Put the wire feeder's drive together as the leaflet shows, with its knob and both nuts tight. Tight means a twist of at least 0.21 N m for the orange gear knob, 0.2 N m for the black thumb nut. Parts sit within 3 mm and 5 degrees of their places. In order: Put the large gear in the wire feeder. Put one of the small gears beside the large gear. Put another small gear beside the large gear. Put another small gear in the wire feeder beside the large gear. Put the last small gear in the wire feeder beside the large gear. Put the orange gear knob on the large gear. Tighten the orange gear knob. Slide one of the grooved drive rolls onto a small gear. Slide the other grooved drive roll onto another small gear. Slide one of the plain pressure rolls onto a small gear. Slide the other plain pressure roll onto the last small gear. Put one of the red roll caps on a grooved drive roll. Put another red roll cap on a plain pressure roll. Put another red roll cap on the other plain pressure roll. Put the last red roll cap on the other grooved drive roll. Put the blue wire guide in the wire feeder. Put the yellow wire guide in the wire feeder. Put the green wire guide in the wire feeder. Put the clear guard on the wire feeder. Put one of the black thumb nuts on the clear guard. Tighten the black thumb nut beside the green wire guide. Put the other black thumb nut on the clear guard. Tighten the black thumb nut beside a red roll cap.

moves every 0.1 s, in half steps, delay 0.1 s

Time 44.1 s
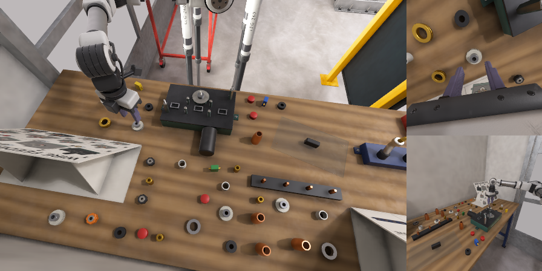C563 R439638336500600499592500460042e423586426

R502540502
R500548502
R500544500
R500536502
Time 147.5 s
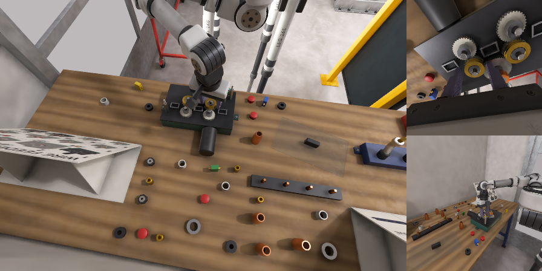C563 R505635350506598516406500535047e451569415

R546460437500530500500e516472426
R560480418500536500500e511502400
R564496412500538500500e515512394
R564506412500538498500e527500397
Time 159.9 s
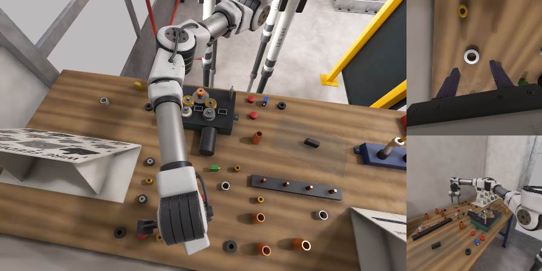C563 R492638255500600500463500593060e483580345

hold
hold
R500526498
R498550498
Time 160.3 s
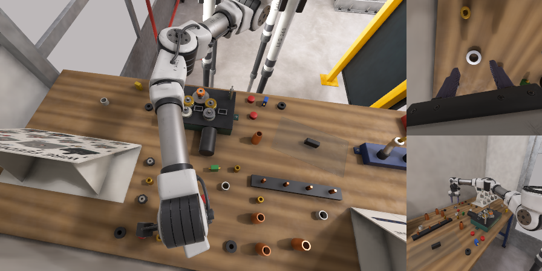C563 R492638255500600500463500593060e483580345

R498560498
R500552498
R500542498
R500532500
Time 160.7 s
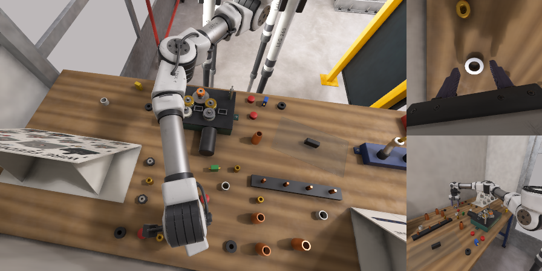C563 R492650254500600500463500593060e482585345

R500518500
hold
hold
R500500500500500500469
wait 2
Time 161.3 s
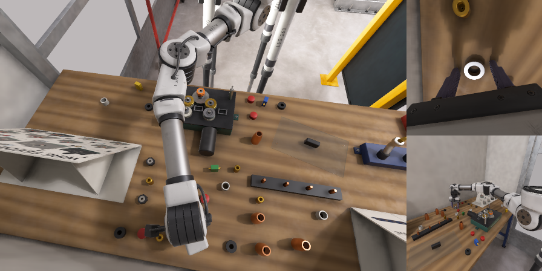C563 R492653254500600500463500593060e482587344

hold
hold
hold
hold
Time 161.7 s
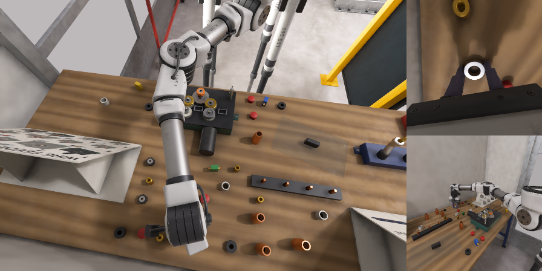C563 R492653254500600500463500593039e482587344

hold
R500472502
R500444508
R497434534500492500500
R492442564500484500500
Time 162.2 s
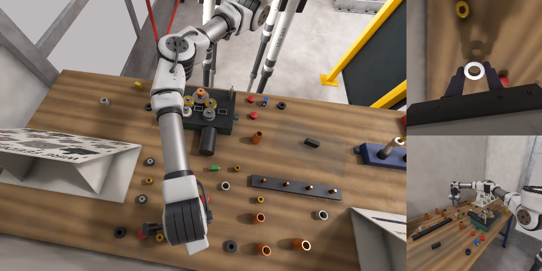C563 R492646256500600500463500593039e481584345

R490458586500480500500
R491476598502480500500
R491486602502480500500
R489488604502478500500
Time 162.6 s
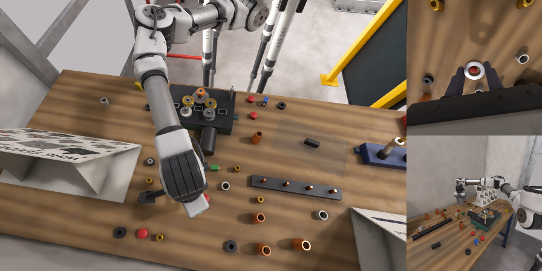C563 R490638277499600499448500585039e465575365

R489488604502478500500
R489490602502478498500
R491492602502478498500
R491490604500480500500
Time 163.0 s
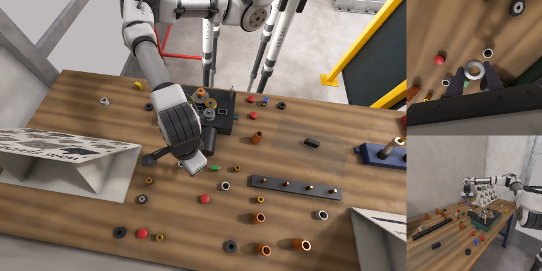C563 R488636296500600500436500577039e458572380

R489488604500480500500e473496595
R489490602502478500500
R489492602502478500500
R491490602502478500500
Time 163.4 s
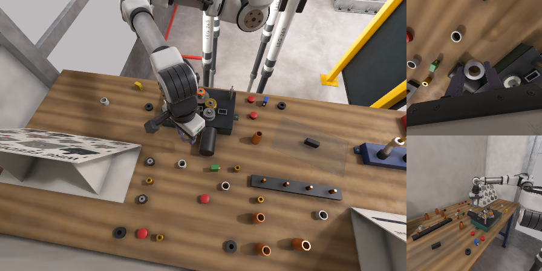C563 R486633319500600499425500566039e452570401

R491492598502480500500
R491496588500484500500
R494506568500490500500
R495512546
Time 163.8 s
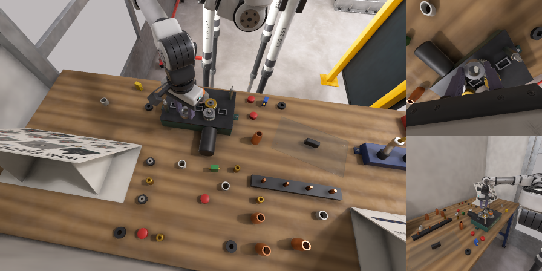C563 R484632340499600499417500555039e451570425

R497512522
hold
R500500500
hold
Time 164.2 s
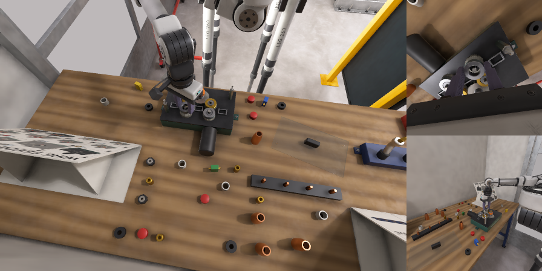C563 R484634343500600500417500555039e451571428

hold
R500504500
R502508502
R502510502
R500510500
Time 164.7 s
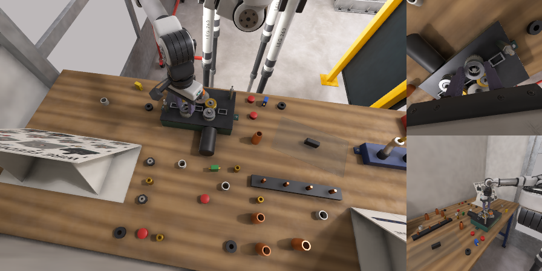C563 R484635343500600500417500555039e451571428

R498512498
R498518498
R500500498
hold
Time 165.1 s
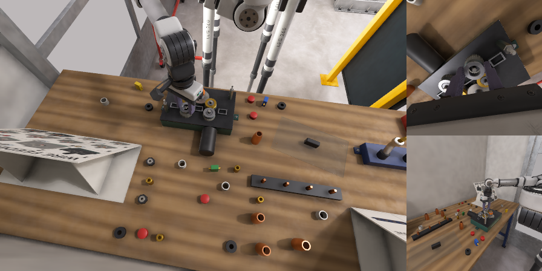C563 R484635343500600499417500555039e451571428

R500500500
hold
hold
hold
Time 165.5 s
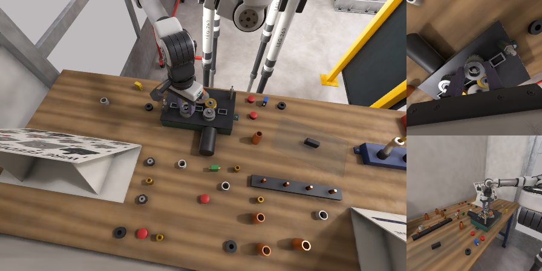C563 R484635343500600500417500555039e451571428

hold
R500498500
R500496500
R498496498
R496498498
R498504498
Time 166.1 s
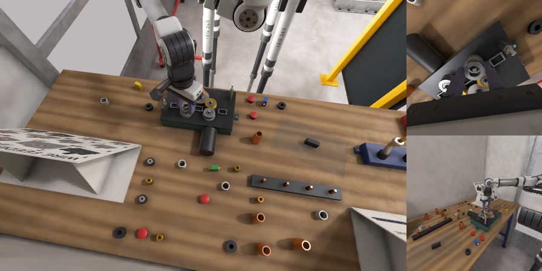C563 R484635343500600499417500555039e451571428

R500508500
R500510500
R500512500
R500512500
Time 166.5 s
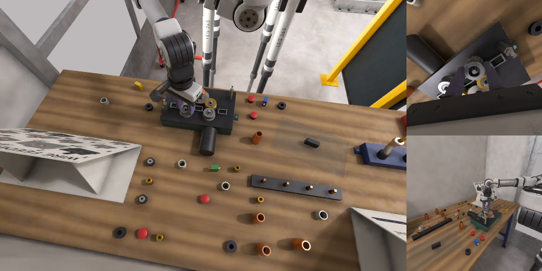C563 R484636343500600500417500555039e451572428

R500510500
hold
hold
hold
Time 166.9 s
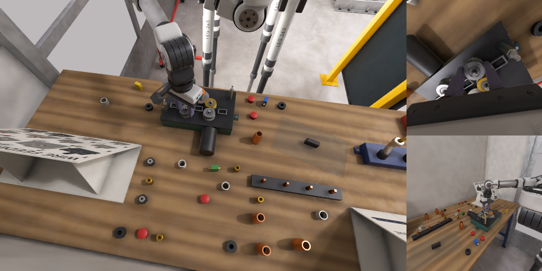C563 R484638343500600499417500555039e451573427

R498500500500500500510
R500500500500500500508
hold
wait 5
R500476494
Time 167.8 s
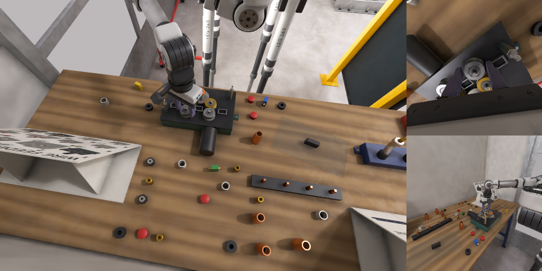C563 R484638343500600499417500555047e451573427

R503454482
R513460454
R520480423500502498500
R523498405502504498500
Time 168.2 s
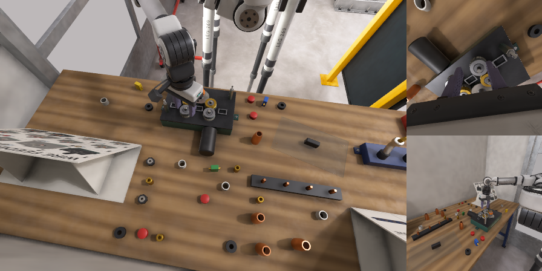C563 R485631336500600499417500555047e451569417

R523508403500504500500
R523512403500504500500
R523512403500504500500
R523512403498504500500
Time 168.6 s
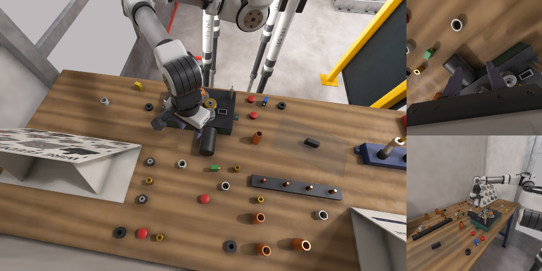C563 R490633314500600501419500558047e454569394

R523512403498504500500
R523512405498504500500e529520411
R523512405498504500500
R523512407500504500500
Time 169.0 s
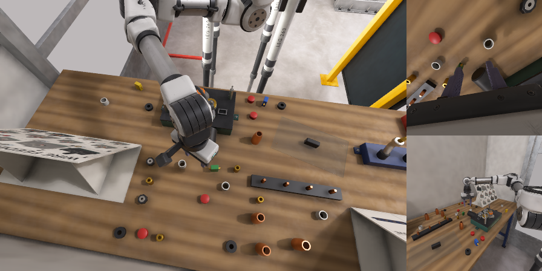C563 R494635296500600501420500560047e458572379

R521512411500504500500
R518512425
R512508442
R507504468
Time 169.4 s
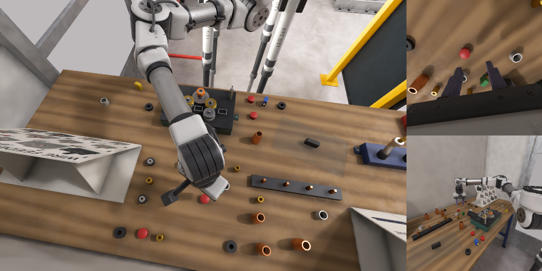C563 R499638276500600501422499562047e469576360

hold
hold
hold
R500524498
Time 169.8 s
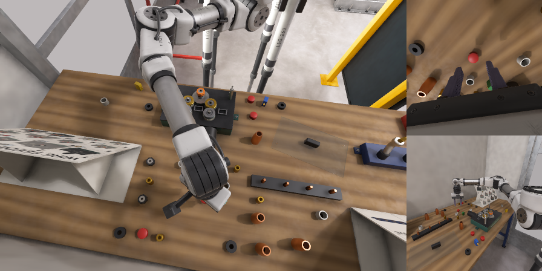C563 R500638274500600501422500562047e469576359

R500548496
R500558496
R500552498
R500542500498500500500
